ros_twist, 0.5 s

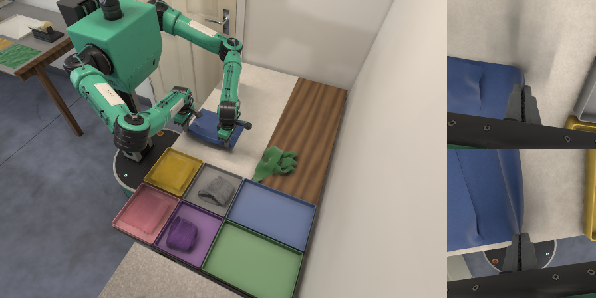R 386 -83 60, 0 0 -100, 1 -100 0, 3. L 606 -82 60, 0 1 -100, 0 -100 -1, 3. Base. Camera 922 -792 1013, -26 56 -79, 90 43 0

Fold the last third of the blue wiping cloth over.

right_twist: {linear: {x: -0.002, y: 0.028, z: 0.020}, angular: {x: 0.00, y: 0.00, z: 0.00}}
right_gripper: {position: 0.002}
left_twist: {linear: {x: -0.002, y: 0.027, z: 0.022}, angular: {x: 0.00, y: 0.00, z: 0.00}}
left_gripper: {position: 0.003}
cmd_vel: {linear: {x: 0.000, y: 0.000}, angular: {z: 0.000}}
